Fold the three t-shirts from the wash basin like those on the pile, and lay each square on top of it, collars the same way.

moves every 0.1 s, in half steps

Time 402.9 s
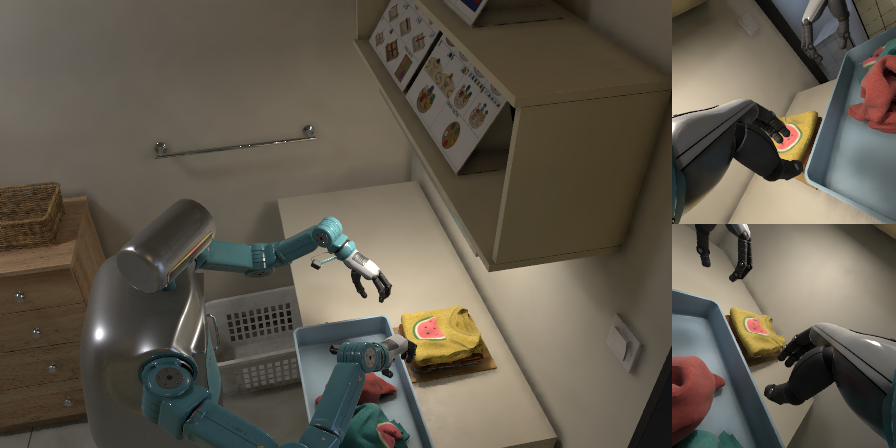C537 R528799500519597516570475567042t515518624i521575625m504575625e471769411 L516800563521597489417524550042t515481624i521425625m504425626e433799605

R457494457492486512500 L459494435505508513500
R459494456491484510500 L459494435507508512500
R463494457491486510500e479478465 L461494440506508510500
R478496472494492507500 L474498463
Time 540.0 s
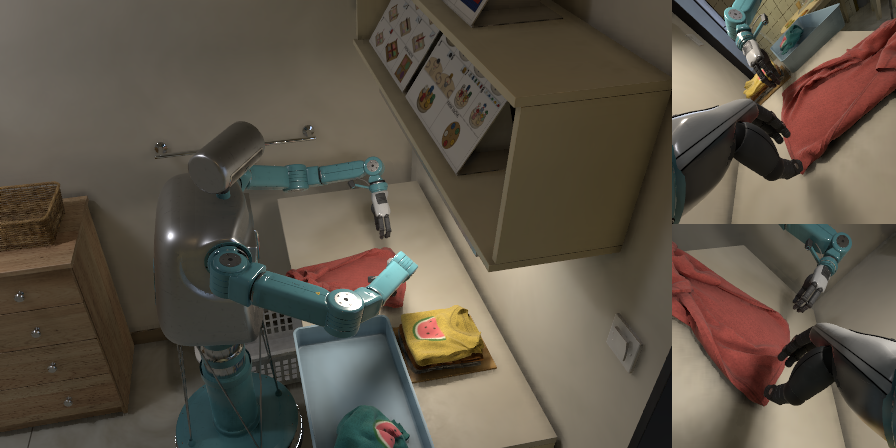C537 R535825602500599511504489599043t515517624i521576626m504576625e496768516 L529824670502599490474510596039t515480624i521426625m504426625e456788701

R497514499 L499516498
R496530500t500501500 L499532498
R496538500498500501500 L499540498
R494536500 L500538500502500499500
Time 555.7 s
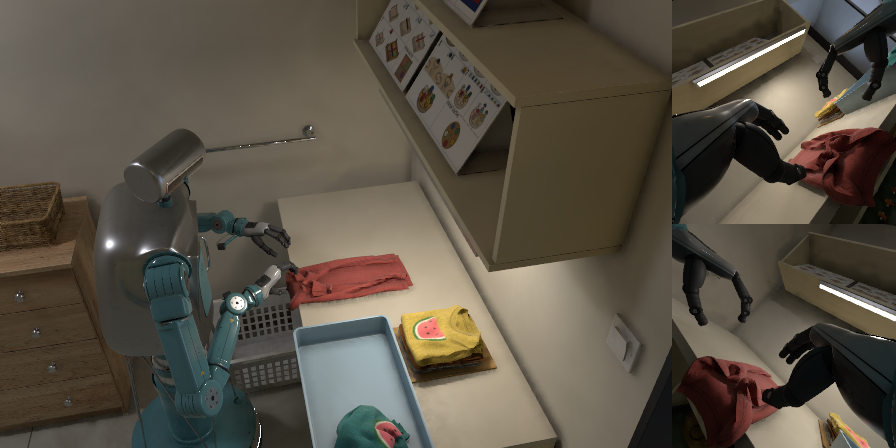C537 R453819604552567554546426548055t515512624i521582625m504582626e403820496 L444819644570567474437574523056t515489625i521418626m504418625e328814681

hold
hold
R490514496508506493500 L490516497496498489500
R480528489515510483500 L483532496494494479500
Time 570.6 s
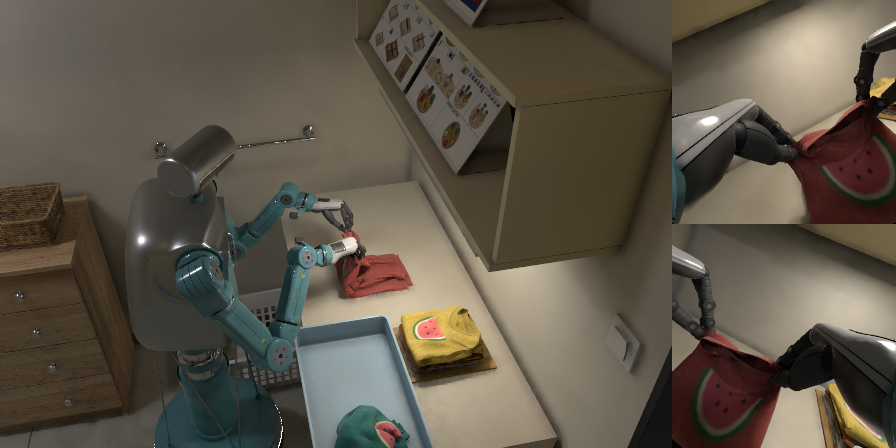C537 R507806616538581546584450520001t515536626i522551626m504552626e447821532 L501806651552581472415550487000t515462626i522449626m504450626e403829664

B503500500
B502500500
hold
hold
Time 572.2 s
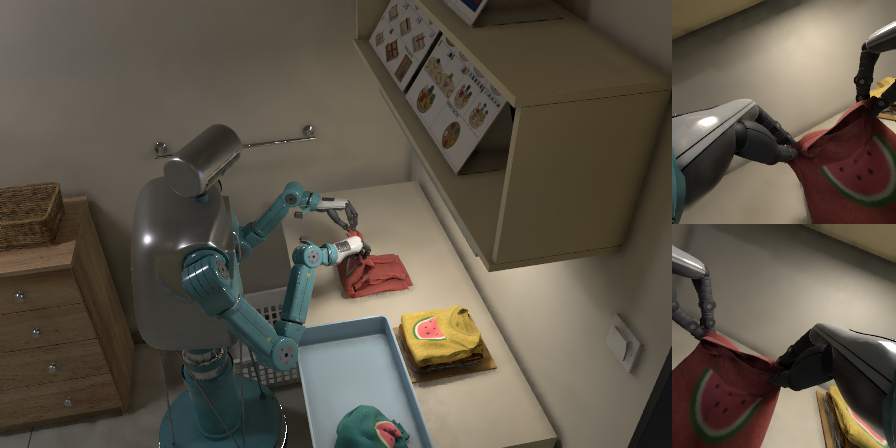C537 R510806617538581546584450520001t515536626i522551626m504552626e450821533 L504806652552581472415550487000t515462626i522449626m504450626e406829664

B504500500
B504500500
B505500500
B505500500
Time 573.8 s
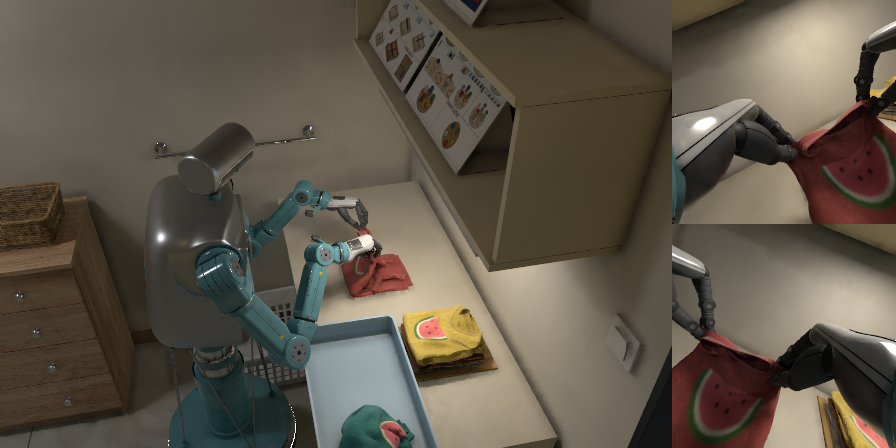C537 R519806618538581545584450520001t515536626i522551626m504552626e459821534 L513806654552581472415550487000t515462626i522449626m504450626e415829666

B494500500
B486500500
B488500500
hold
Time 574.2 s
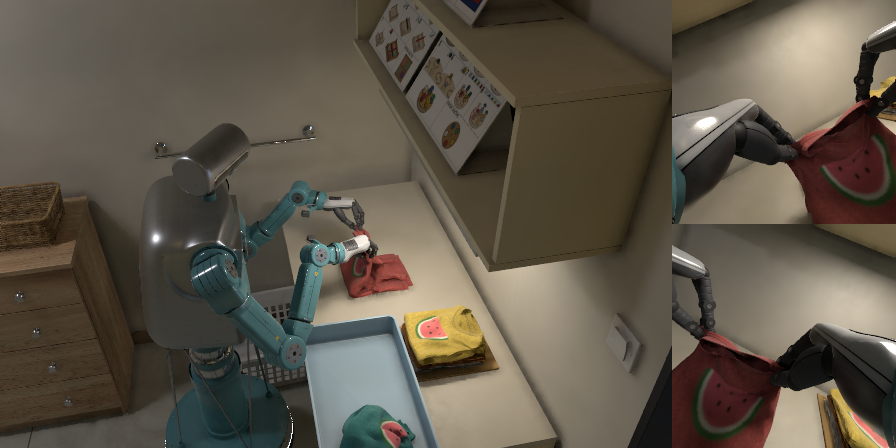C537 R516805618538581546584450520001t515536626i522551626m504552626e456821534 L510805653552581472415551487000t515462626i522449626m504450626e411829665

hold
hold
hold
hold
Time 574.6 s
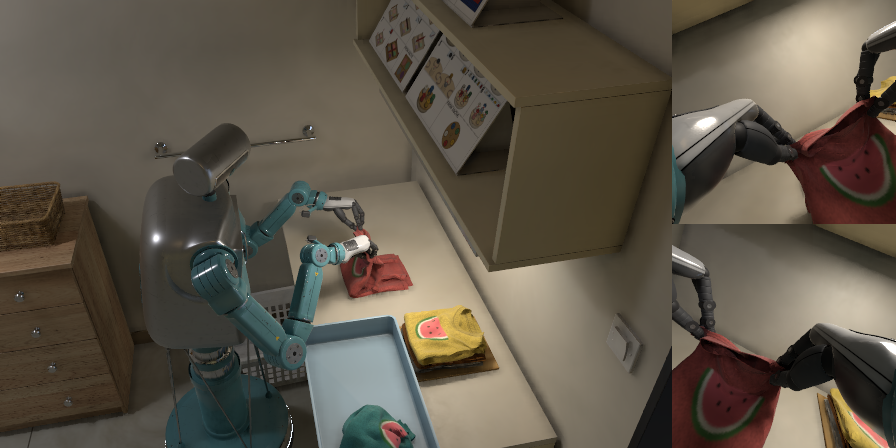C537 R516806618538581546584450520001t515536626i522551626m504552626e456821534 L510806653552581472415550487000t515462626i522449626m504450626e412829665

hold
hold
hold
hold
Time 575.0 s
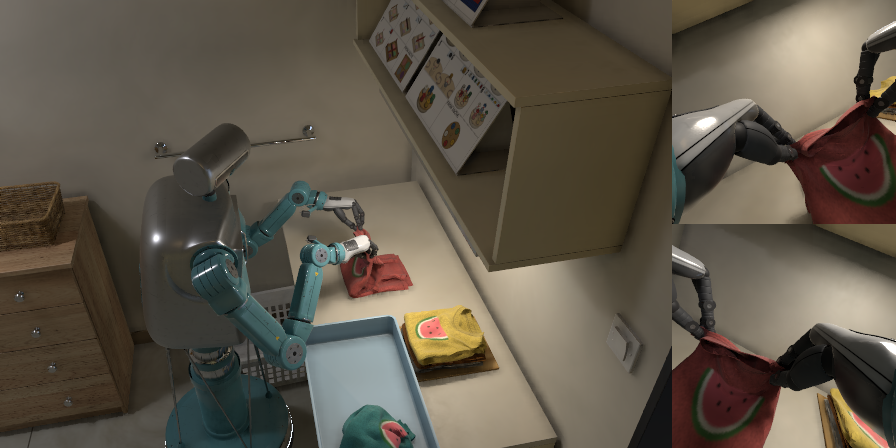C537 R516806618538581546584450520001t515536626i522551626m504552626e456821534 L510806653552581472415550487000t515462626i522449626m504450626e412829665

hold
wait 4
R515504505500500504500 L514504503500500504500e514494518
R529510508497500510500e529482503 L526508507497500510500e528486536
R536512509496500512500e542472496 L533512508496500512500e533482545
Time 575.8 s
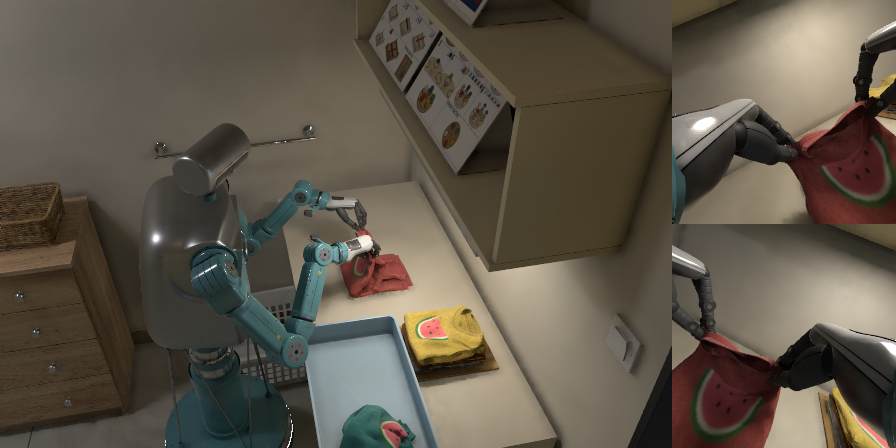C537 R519807619535582545586453520001t515536626i522551626m504552626e458819534 L512806653549582471413547487000t515462626i522449626m504450626e414827669

R535512507496500512500 L533512508496500512500e531480546
R535512507498500512500 L533512508498498512500e531478544
R536512509498500512500 L532514511498498512500e531476539
R536514509498500512500 L532514511498500512500
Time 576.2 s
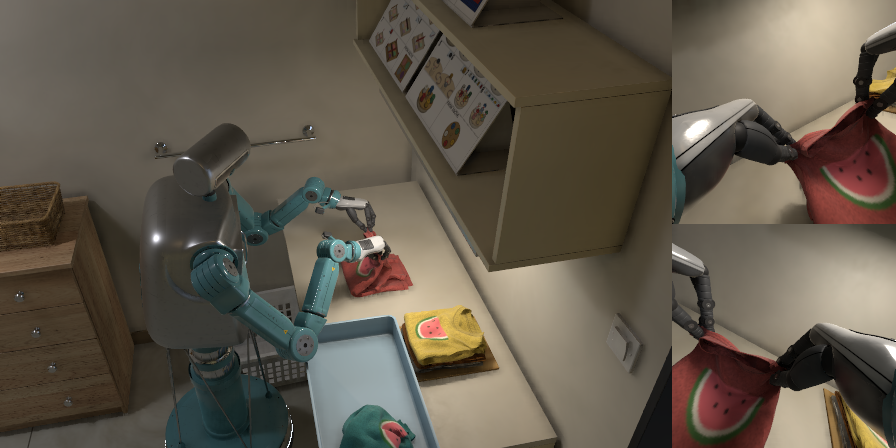C537 R525809620529585543589460521001t515536626i522551626m504552626e464815536 L518809655543585470410540486000t515462626i522449626m504450626e421823678

R535512507498500512500e531474503 L533512508496500512500
R535514505498500512500e536466494 L533512506496500512500
R535518505497500514500 L533516506499498513500
R530524505498500516500 L529522508498500516500
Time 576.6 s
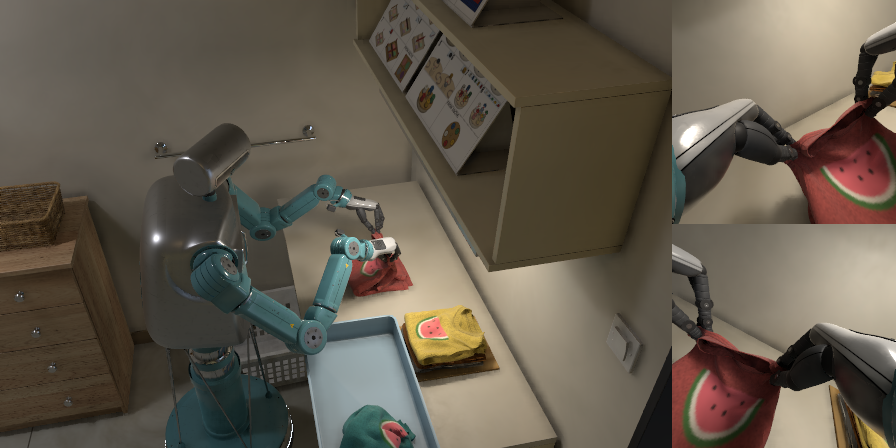C537 R532812621521588542592468521001t515536626i522551626m504552626e471809537 L525812656535588468406531485000t515462626i522449626m504450626e428819679

R526526507498500516500e522476506 L526528507496500517500
R524530506496500517500e528470500 L526530505496500517500
R525530503497500519500 L525532503497500519500
R523532504497500519500 L523532504497500519500
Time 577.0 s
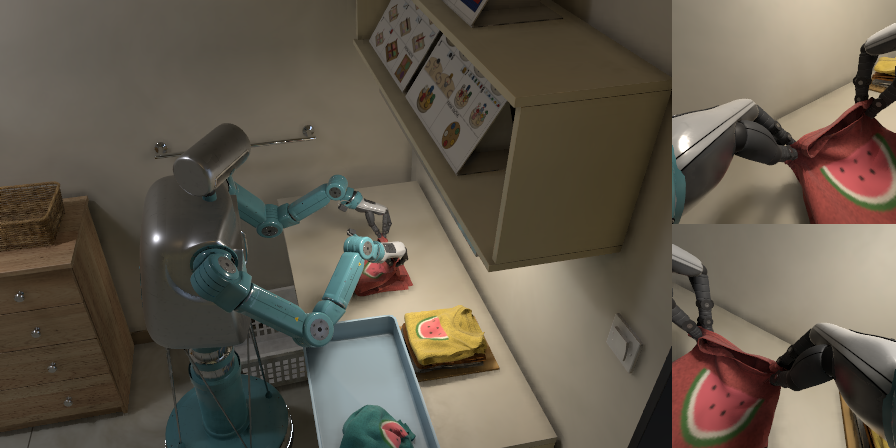C537 R538819623508591540596482522000t515536626i522551626m504552626e475804538 L531819658522591466403517484000t515462626i522449626m504450626e434816678

R523530504497500519500 L521532504497500519500e525478509
R520530503497500514500 L519532503497500514500e518478519
R518528501497500510500 L517530504499498509500
R512528504499500507500 L512528504499500507500
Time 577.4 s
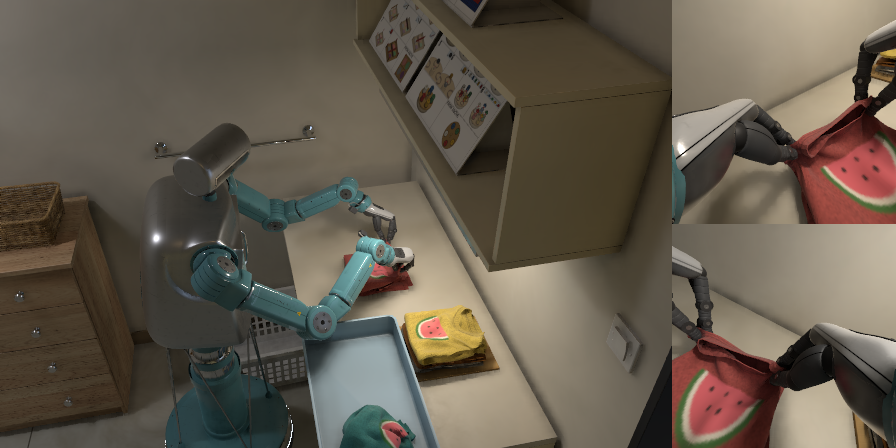C537 R541825623499593538597492522000t515536626i522551626m504551626e477802542 L534825658513593464402507484000t515462626i522449626m504450626e438812680

R512528502499500507500 L512528502499500507500
R510530503499500507500 L512528502499500507500
R510528503499500507500 L512526502499500507500
R505518502 L507516501
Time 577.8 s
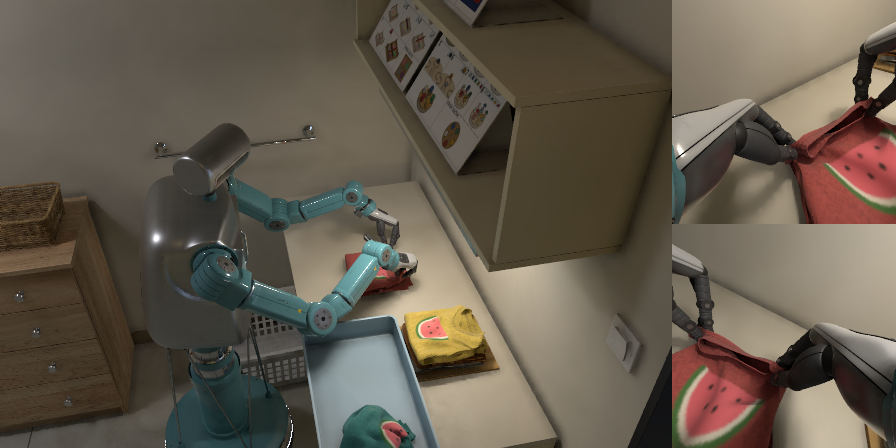C537 R544832624493593537597498523000t515536626i522551626m504551625e477801545 L537831659507593463401501484000t515462626i522449626m504450626e441810679

hold
hold
hold
hold
hold
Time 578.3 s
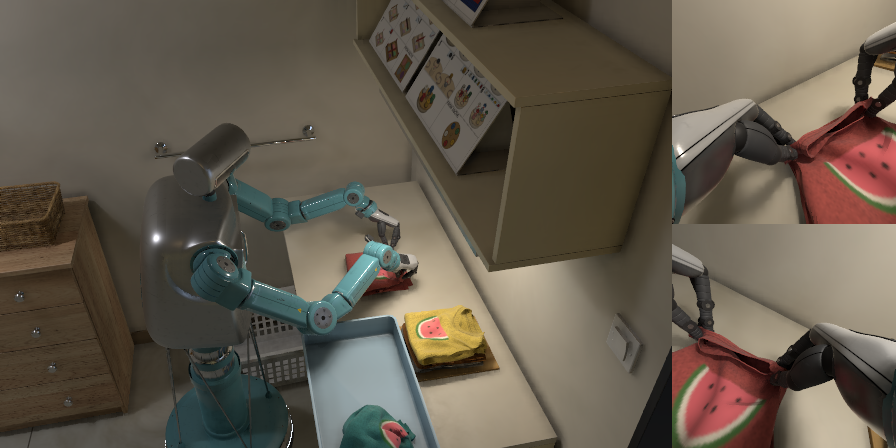C537 R544832624493593537597499523000t515536626i522551626m504551625e477801545 L537832659507593463401501484000t515462626i522449626m504450626e441810679

hold
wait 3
R500506500490490497500 L500506500511508500500
R501512502480482493500 L501512497522516500500
R500514504475478491500 L500516496528520500500
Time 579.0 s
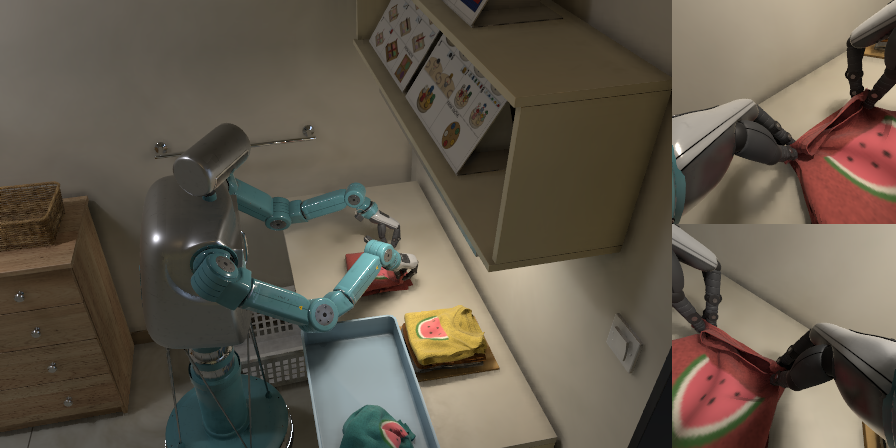C537 R544834624493596527595498531000t515536626i522551626m504551625e478799546 L537834659504596472400502491000t515461626i522449626m504450626e441809679

R498514505475478491500t502522492 L500514496528522500500
R495512504477478490500t502517494i498492497m501497498 L498512494526522500500t501485495i498508497m501502498
R495510504477480490500t501510497i499497498m501500499 L496510495526520500500t500491497i499503498m500500499
R495510504477480490500t500500499i499507500m500507500 L496508495525520498500t500502499i499493500m500492500
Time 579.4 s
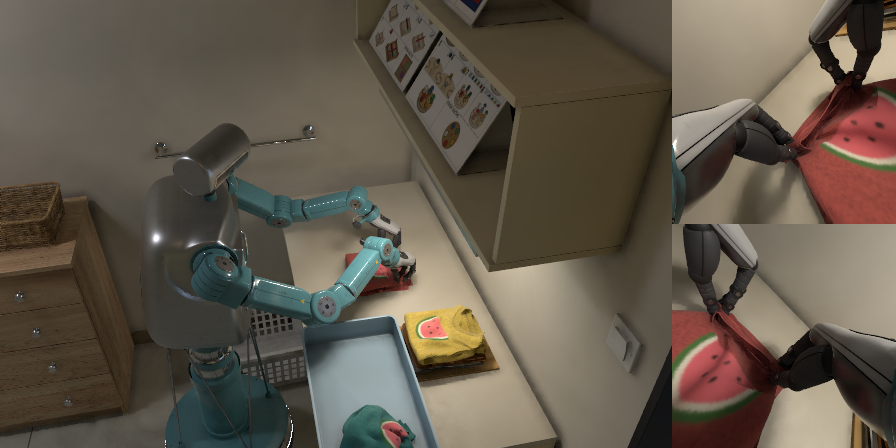C537 R543836624497600510589498545000t515536626i521551626m504552625e480796549 L536837658502600491400502507000t515461625i522447626m504449626e443808680

R495510504477480490500t500504499i500505501m500502500 L496508495525520498500t500498499i499499499m500498500
R494510502484486493500t500498498i500509498m500507500 L495510498515514500500t500504499i499494499m500493500
R494510502t500491499i500514498m500512500 L495510498t500511499i499489498m500488499
R496508500t500483499i499519496m500520499 Lt500519499i499481498m501480499
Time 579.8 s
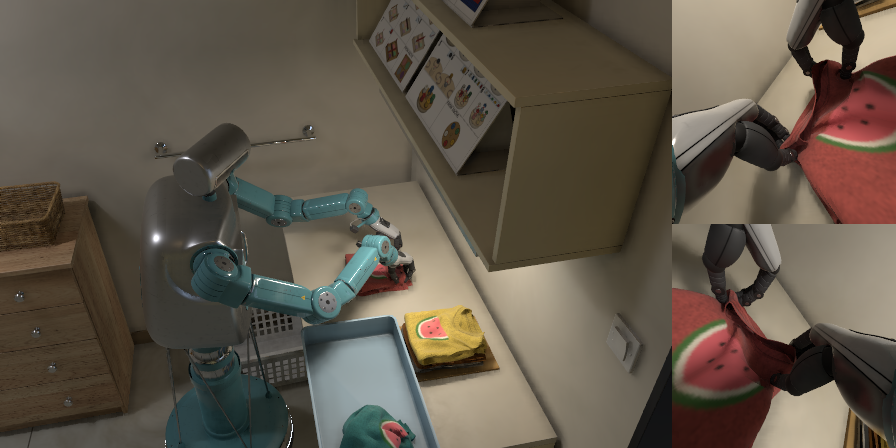C537 R542838624501600500585499552015t515533624i521564625m504563625e480795551 L535838658501600500401501515013t515467624i521439624m504438625e443807680

R496506501t500480499i499519498m500518500 L497504499500500500500t500518499i499477497m501482499
R498502501t501482499i500509501m500509500 Lt500514500i500487500m500490500
Rt501487499i501501502m500502500 L500502500i501497502m500498501
Rm500499500 Lt500502501i501503503
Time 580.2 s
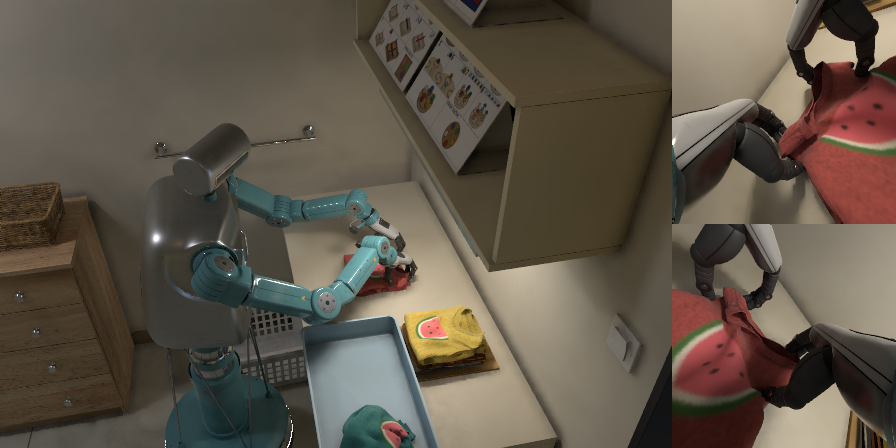C537 R542839624501600501585499552047t516514623i521576625m504575625e480795551 L535839658501600500401502515044t515483624i521423625m504425625e443808680

Rt500506501i500500501 Lt500499501
Rt500516500i500497500m500498500 Li500502500
Rt501522498i499494499m500496499
Rt501518498i500493499 Lt500499500
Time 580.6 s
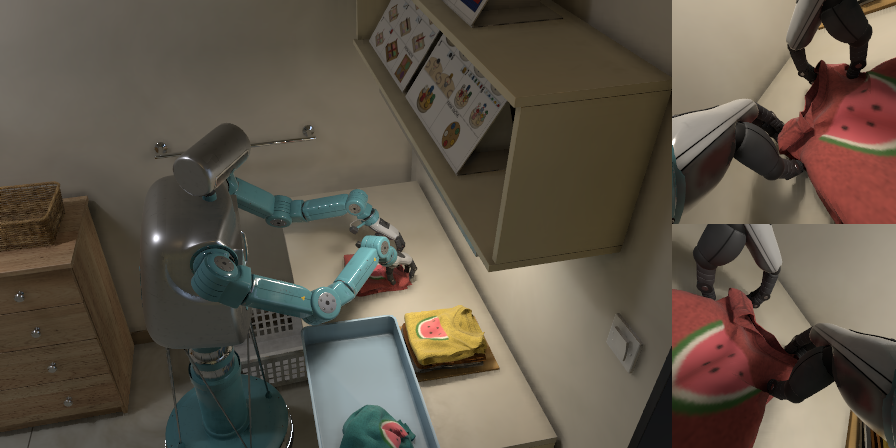C537 R542839624501600501585499552032t516526623i521573625m504573625e480795551 L535839658502600500401502515041t515481625i521426625m505426626e443808680

Rt500510498i500495499m500496499
Rt499502500i500498500m500497500
Rt499498501
Rt499496502i500501501m500499501
Rt500496502
hold
Rm500499500
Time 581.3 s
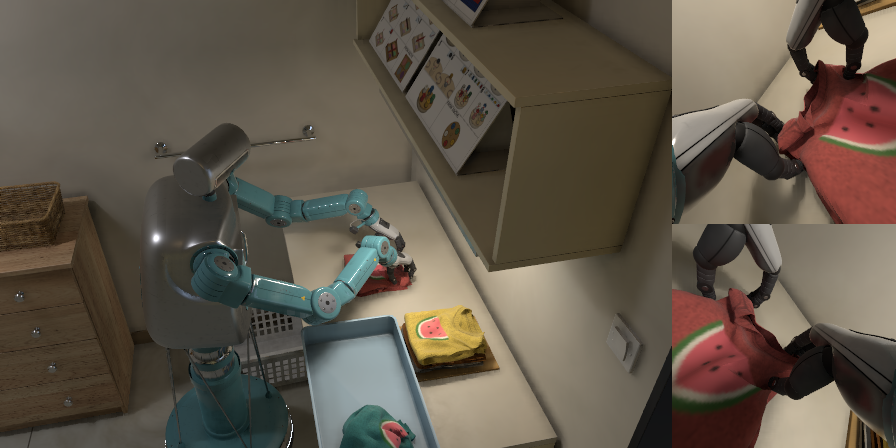C537 R542839624501600501585499552024t516530624i521570625m504569625e480795551 L535839658502600500401502515040t515481625i521426625m505426626e443808680

Rm500498500
R500502500t500499500
R500504500 L500504500
R500506500 L500506500
R500506500 L500506500
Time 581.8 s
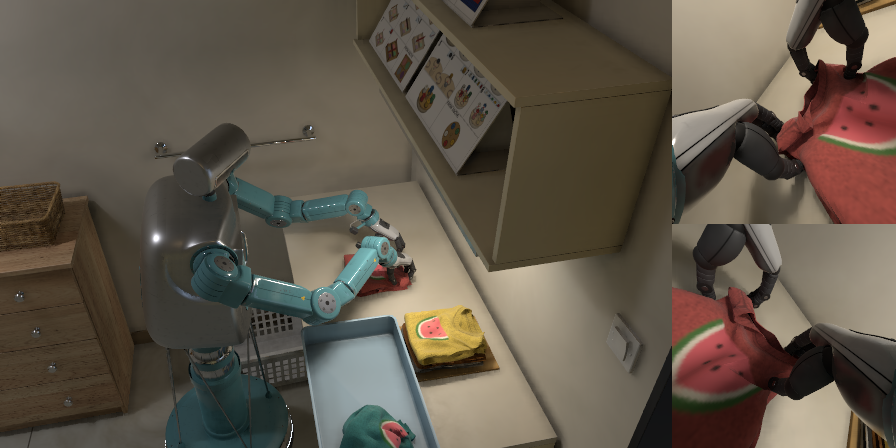C537 R542839624501600501585499552024t515530624i521570625m504567625e480796551 L535839658502600500401502515040t515481625i521426625m505426626e443808680

R500506500 L500506500
R500506500 L500506500
R500506500 L500506500
R500506500 L500506500
